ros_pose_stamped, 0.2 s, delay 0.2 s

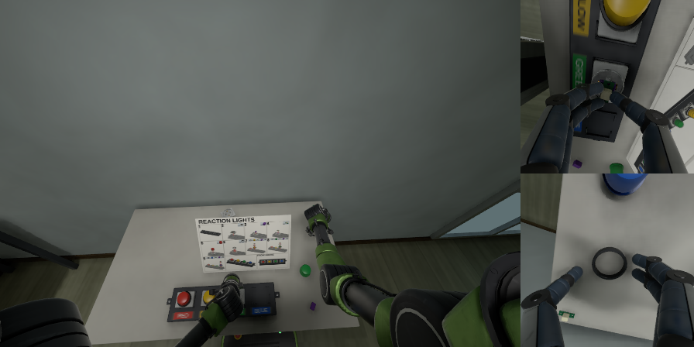R 553 -339 35, 0 0 -100, -42 91 0, 70, tips 0 -44 145, 12 43 147, -12 43 147. L 268 93 73, -4 -1 -100, 100 7 -4, 7, tips 0 12 144, 12 -14 146, -12 -11 145. Base. Camera 110 -5 1025, 66 -4 -75, -6 -100 0
right_pose: {position: {x: 0.5531, y: -0.3387, z: 0.0348}, orientation: {x: -0.215, y: 0.977, z: 0.001, w: 0.002}}
right_gripper: {position: 0.0700}
right_thumb: {thumb_x: 0.0000, thumb_y: -0.0442, thumb_z: 0.1454}
right_index: {index_x: 0.0115, index_y: 0.0428, index_z: 0.1467}
right_middle: {middle_x: -0.0115, middle_y: 0.0430, middle_z: 0.1468}
left_pose: {position: {x: 0.2681, y: 0.0926, z: 0.0728}, orientation: {x: -0.680, y: -0.733, z: 0.016, w: 0.013}}
left_gripper: {position: 0.0071}
left_thumb: {thumb_x: 0.0000, thumb_y: 0.0119, thumb_z: 0.1442}
left_index: {index_x: 0.0115, index_y: -0.0136, index_z: 0.1462}
left_middle: {middle_x: -0.0115, middle_y: -0.0109, middle_z: 0.1454}
base: {forward: 0.0000, left: 0.0000, turn_left: 0.000}

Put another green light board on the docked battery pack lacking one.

right_pose: {position: {x: 0.5533, y: -0.3389, z: 0.0347}, orientation: {x: -0.215, y: 0.977, z: 0.002, w: 0.002}}
right_gripper: {position: 0.0705}
right_thumb: {thumb_x: 0.0000, thumb_y: -0.0444, thumb_z: 0.1454}
right_index: {index_x: 0.0115, index_y: 0.0431, index_z: 0.1467}
right_middle: {middle_x: -0.0115, middle_y: 0.0433, middle_z: 0.1469}
left_pose: {position: {x: 0.2692, y: 0.0926, z: 0.0649}, orientation: {x: -0.645, y: -0.763, z: 0.035, w: 0.034}}
left_gripper: {position: 0.0000}
left_thumb: {thumb_x: 0.0000, thumb_y: 0.0089, thumb_z: 0.1442}
left_index: {index_x: 0.0115, index_y: -0.0076, index_z: 0.1442}
left_middle: {middle_x: -0.0115, middle_y: -0.0109, middle_z: 0.1464}
base: {forward: 0.0001, left: 0.0000, turn_left: -0.001}
